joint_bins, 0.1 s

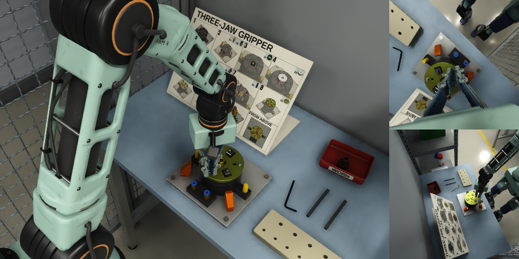R joints -2 19 3 125 -1 36 129, 413 28 106, 0 0 -100, -83 56 0, 8. Torso joints 405. Base. Camera -28 -317 867, 50 45 -74, 67 -74 1

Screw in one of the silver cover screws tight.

120 128 119 128 132 127 160 12 128 128 128 128
